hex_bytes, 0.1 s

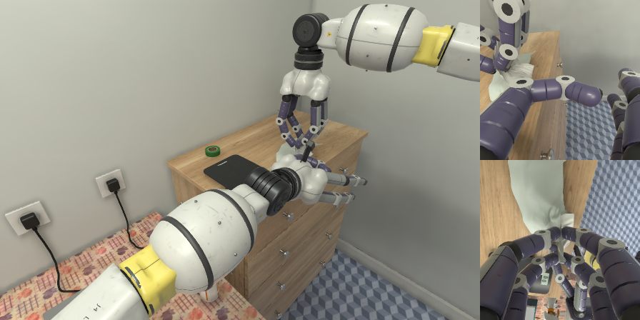R 201 414 810, 0 100 -1, 82 -1 -57, 0, tips 30 -10 235, 29 14 235, -29 8 236, -29 -15 235. L 250 482 706, 59 34 73, 74 13 -66, 65, tips 29 125 233, 29 35 156, -29 -117 235, -29 117 235. Camera 1485, -1 52 85, 100 2 0

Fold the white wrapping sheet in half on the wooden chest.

7FE7FE800800800800FFF80080080080080080080080080080080080080D804875800800800ADC800800800800800800800800800800800800
